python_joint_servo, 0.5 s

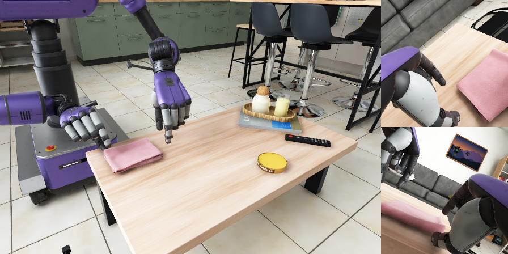R joints 37 18 -97 102 -65 -83 108, 565 71 49, 70 23 -67, 69 -1 72, 35, tips 27 42 217, 26 130 220, 11 76 124, -18 72 110, -38 68 102. L joints 16 33 -21 124 21 -73 27, 652 293 87, -2 -8 -100, -98 17 0, 54, tips 26 -27 217, 26 -137 219, 11 -76 130, -17 -70 116, -38 -69 104. Torso joints 190. Camera 1441 -99 584, -73 49 -48, 55 83 0
right.servo_j([0.647, 0.313, -1.696, 1.772, -1.132, -1.445, 1.878])
right.gripper.move(0.035)
right.move_thumb(0.027, 0.042, 0.217)
right.move_index(0.026, 0.130, 0.220)
right.move_middle(0.011, 0.076, 0.124)
right.move_ring(-0.018, 0.072, 0.110)
right.move_little(-0.038, 0.068, 0.102)
left.servo_j([0.276, 0.571, -0.366, 2.158, 0.362, -1.279, 0.470])
left.gripper.move(0.054)
left.move_thumb(0.026, -0.027, 0.217)
left.move_index(0.026, -0.137, 0.219)
left.move_middle(0.011, -0.076, 0.130)
left.move_ring(-0.017, -0.070, 0.116)
left.move_little(-0.038, -0.069, 0.104)
torso.move(0.190)

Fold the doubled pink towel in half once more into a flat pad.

right.servo_j([0.633, 0.316, -1.717, 1.806, -1.147, -1.478, 1.857])
right.gripper.move(0.053)
right.move_thumb(0.026, 0.025, 0.218)
right.move_middle(0.011, 0.077, 0.130)
right.move_ring(-0.018, 0.071, 0.115)
right.move_little(-0.037, 0.068, 0.104)
left.gripper.move(0.053)
left.move_middle(0.010, -0.076, 0.129)
left.move_ring(-0.017, -0.070, 0.115)
left.move_little(-0.037, -0.069, 0.104)
